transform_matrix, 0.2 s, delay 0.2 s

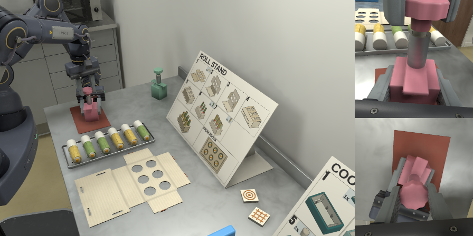R 389 127 1013, 0 0 -100, -90 -45 0, 37. L 388 117 922, -1 -97 -26, -100 1 0, 51. Base. Camera 537 -944 1610, 15 80 -58, 98 -19 -1
right matrix: 0.445 -0.895 0.003 0.389 -0.895 -0.445 -0.001 0.127 0.002 -0.002 -1.000 1.013; gripper: 0.037
left matrix: 0.001 -1.000 -0.006 0.388 -0.261 0.005 -0.965 0.117 0.965 0.003 -0.261 0.922; gripper: 0.051
base: 0.000 0.000 0.000

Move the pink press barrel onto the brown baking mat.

right matrix: -0.033 -0.999 0.005 0.389 -0.999 0.032 -0.007 0.127 0.006 -0.005 -1.000 1.013; gripper: 0.034
left matrix: 0.001 -1.000 -0.005 0.388 -0.261 0.005 -0.965 0.117 0.965 0.003 -0.261 0.922; gripper: 0.041
